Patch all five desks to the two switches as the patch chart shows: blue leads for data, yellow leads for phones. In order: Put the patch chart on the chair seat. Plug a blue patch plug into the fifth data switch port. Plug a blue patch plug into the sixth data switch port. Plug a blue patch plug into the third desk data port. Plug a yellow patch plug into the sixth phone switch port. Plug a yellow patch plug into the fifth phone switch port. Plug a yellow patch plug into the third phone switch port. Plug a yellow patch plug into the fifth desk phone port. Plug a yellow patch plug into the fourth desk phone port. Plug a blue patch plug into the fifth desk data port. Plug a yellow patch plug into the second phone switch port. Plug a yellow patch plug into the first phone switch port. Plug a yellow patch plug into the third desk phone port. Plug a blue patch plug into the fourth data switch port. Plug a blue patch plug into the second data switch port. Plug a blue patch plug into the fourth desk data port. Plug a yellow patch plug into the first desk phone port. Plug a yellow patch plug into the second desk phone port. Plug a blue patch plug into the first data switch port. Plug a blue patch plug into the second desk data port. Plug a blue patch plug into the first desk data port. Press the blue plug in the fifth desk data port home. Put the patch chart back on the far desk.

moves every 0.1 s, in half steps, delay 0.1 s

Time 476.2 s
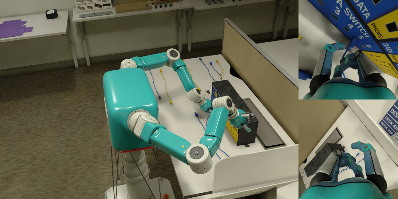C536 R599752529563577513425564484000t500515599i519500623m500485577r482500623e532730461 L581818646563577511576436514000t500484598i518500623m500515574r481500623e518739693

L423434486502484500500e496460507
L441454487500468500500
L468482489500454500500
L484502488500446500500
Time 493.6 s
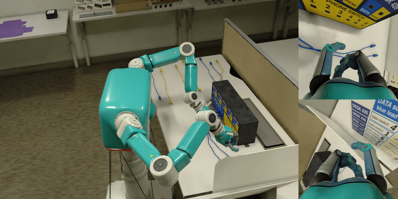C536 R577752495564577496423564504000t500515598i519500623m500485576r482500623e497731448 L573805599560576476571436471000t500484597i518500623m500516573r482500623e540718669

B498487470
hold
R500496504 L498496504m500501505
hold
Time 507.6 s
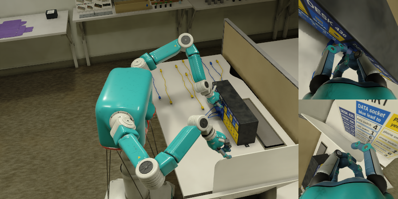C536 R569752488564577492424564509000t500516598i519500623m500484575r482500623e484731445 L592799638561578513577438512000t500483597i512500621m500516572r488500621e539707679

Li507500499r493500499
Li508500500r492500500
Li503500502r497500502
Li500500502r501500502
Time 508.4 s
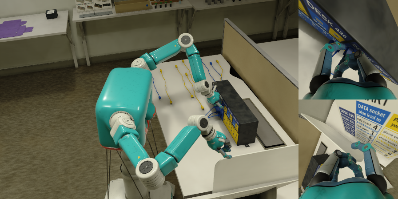C536 R569752488564577492424564509000t500515597i519500623m500485575r482500623e484731445 L592799638561578513577438512000t500484597i519500623m500516572r481500623e539707679

hold
hold
Le499510510
Le499532528
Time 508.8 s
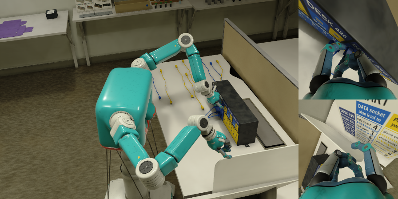C536 R569752488564577492424564509000t500516598i519500623m500484575r482500623e484731445 L592799638561578513577438512000t500484597i519500623m500516572r481500623e539707679

Le499548540
Le497554543
Le497554537
Le494556535
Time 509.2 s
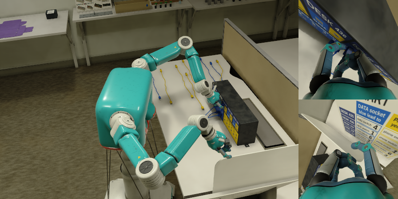C536 R569752488564577492424564509000t500515598i519500623m500484575r482500623e484731445 L592799638561578513577438512000t500484596i519500623m500516572r481500623e538716687

Le494560533
Le492562529
Le493558521
Le492560517
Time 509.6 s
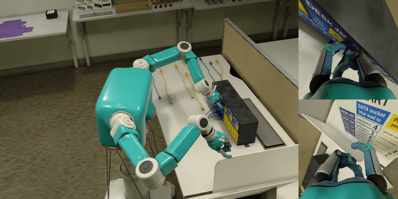C536 R569752488564577492424564509000t500516598i519500623m500484575r482500623e484731445 L592799638561578513577438512000t500483597i519500623m500516572r481500623e537728694

Le490562515
Le489564511
Le487564510
Le487564506
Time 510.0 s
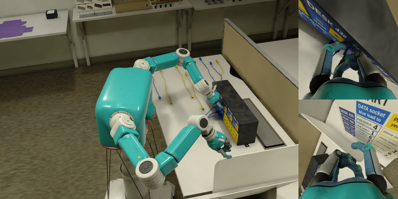C536 R569752488564577492424564509000t500516598i519500623m500484574r482500623e484731445 L592799638561578513577438512000t500484597i519500623m500516572r481500623e535742697

Le486566502
Le485568496
Le483568492
L496494499e483562490
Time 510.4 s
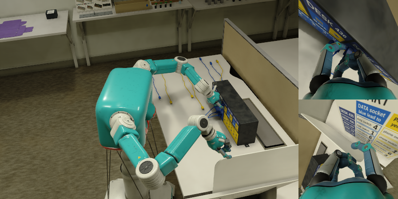C536 R569752488564577492424564509000t500516597i519500623m500484575r482500623e484732445 L592799638561578513577438512000t500484597i519500623m500516572r481500623e532756698

L475484497e490528499
L451472494e495498511
L430462505500510498500
L418462520500520500500
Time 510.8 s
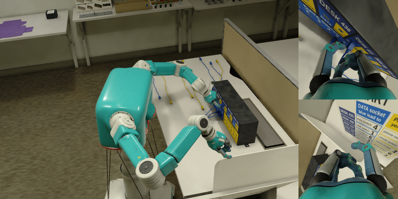C536 R569752488564577492424564509000t500516598i519500623m500484575r482500623e484732445 L585795637561578512577438512000t500484597i519500623m500516572r481500623e529763698

L433480549500534500500
L460502567498546500500e402460607
L475518572498552500500
L478524567498554500500
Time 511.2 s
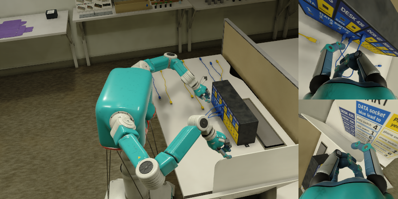C536 R569752488564577492424564509000t500516598i519500623m500484574r482500623e484732445 L573793648562578494577437490000t500484596i519500623m500516572r481500623e516756715

L482530563498554500500
L484534562498554498500
L485532558498550498500
L484528552498544500500
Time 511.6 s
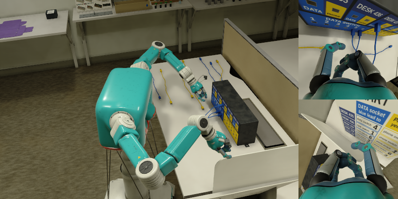C536 R569752488564577492424564509000t500516598i519500623m500484575r482500623e484732445 L569801661555578470568437461000t500483597i519500623m500516572r481500623e495741729

L486526548498540500500
L488522546498534498500e486466502
L489520544498528498500
Rm500499504 L489518544500528500500
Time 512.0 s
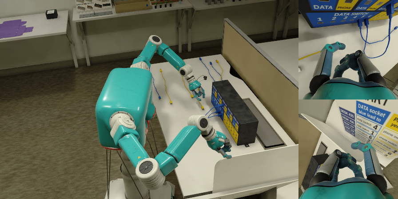C536 R569752488564577492424564509000t500516598i519500623m500484574r482500623e484732445 L566807671545577455555437445000t500484597i519500623m500516572r481500623e489731731

L488526546500528500500e487522506
L486538548498528498500e481544508
L489546538498524498500
L498542512
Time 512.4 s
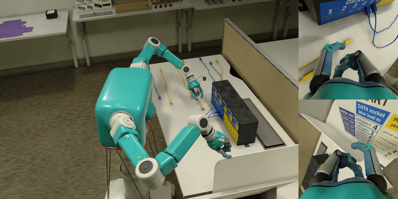C536 R569752488564577492424564509000t500516597i519500623m500485574r482500623e484731445 L563815681536577447543436436000t500484597i519500623m500516572r481500623e486735732

L505528493500504500500
hold
hold
hold
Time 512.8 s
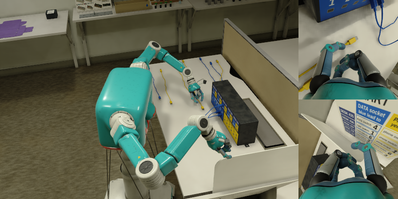C536 R569752488564577492424564509000t500516597i519500623m500485574r482500623e484731445 L564820681534577445540436435000t500483597i519500623m500516572r481500623e487742732

hold
L509506477500502500500
L519514455
L521518455500502500500
L516520470
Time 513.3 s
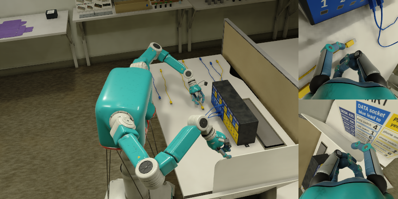C536 R569752488564577492424564509000t500516597i519500623m500485574r482500623e484731445 L566822677533577445540436435000t500484597i519500623m500516572r481500623e490745731

L508520485
L501514494
L498506498
hold
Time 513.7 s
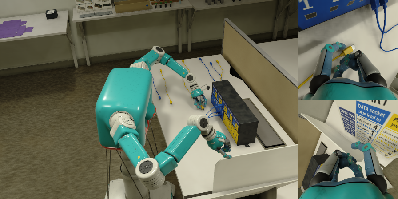C536 R569752488564577492424564509000t500516598i519500623m500485574r482500623e484731445 L568827672533577445540436434000t500483597i519500623m500516572r481500623e493750729

hold
hold
Li491500499r509500499
Li486500493r514500493
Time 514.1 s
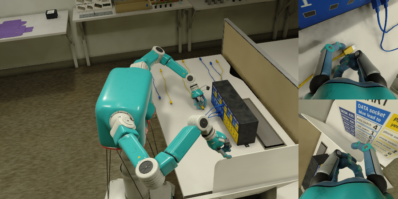C536 R569752488564577492424564509000t500516598i519500623m500484574r482500623e484731445 L568827672533577445540436434000t500484597i519500623m500516572r481500623e493750729

Li486500493r514500493
Li486500492r514500492
Li486500492r514500492
Li486500491
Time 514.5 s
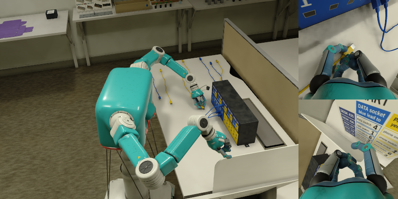C536 R569752488564577492424564509000t500516597i519500623m500485574r482500623e484731445 L568827672533577445540436434000t500483597i511500620m500516572r489500621e493750729

hold
Lr514500491
Li487500492
hold
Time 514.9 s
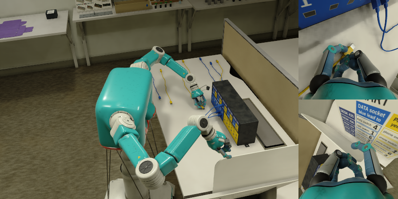C536 R569752488564577492424564509000t500516597i519500623m500485574r482500623e484731445 L568827672533577445540436434000t500483597i511500620m500516571r488500621e493750729

hold
L498468498
L498436496500496500500
L499402488502484500500
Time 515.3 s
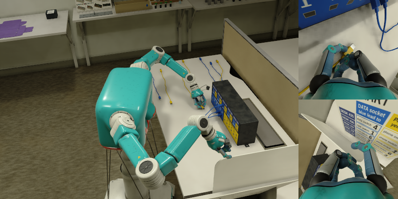C536 R569752488564577492424564509000t500516597i519500623m500485574r482500623e484731445 L568825672533577445540436434000t500484597i511500620m500516572r488500621e493749729

L497386478502472500500
L500400466500468502500
L503424455498466502500
L506438449500466502500
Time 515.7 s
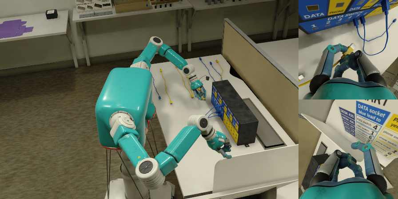C536 R569752488564577492424564509000t500516597i519500623m500485574r482500623e484731445 L568804668541577452550437441000t500483597i511500620m500516572r488500621e491732730

L508454435500464502500
L514470418500460502500
L520482405500458500500
L525486390500454500500
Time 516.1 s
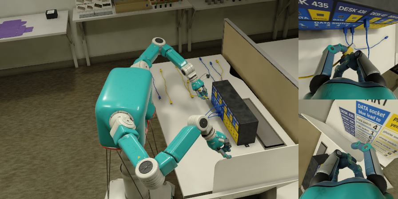C536 R569752488564577492424564509000t500516598i519500623m500484574r482500623e484731445 L570795654551578465565438456000t500484597i511500620m500516572r488500621e499736728

L525490378500452500500
L525494374500450500500
L523498374500450502500
L520506373500452502500e596542329
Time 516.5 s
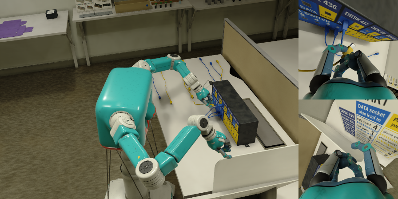C536 R569752488564577492424564509000t500516597i519500623m500485574r482500623e484731445 L576793629560578484576438481000t500483597i511500620m500516572r488500621e524758706

L517518375500456502500e578502337
L517534379500460502500e562472349
L518550387500464502500e544460355
L518570399500470500500e521480364
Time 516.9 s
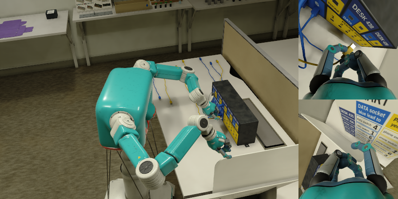C536 R569752488564577492424564509000t500516597i519500623m500485574r482500623e484731445 L581798602561579505579439508000t500483597i511500620m500516571r488500621e542761671

L522580415500476500500e497512381
L532572436498484500500
R498496500 L539554461498490500500
L540532485
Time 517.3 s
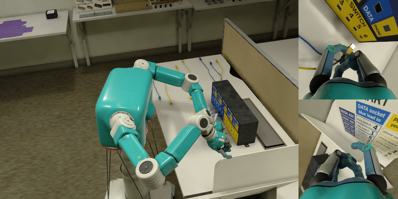C536 R569752488564577492424564509000t500516597i519500623m500485574r482500623e484731445 L587814583559579517576439522000t500484597i511500620m500516572r488500621e543761645

L534514502
L519502506
hold
hold
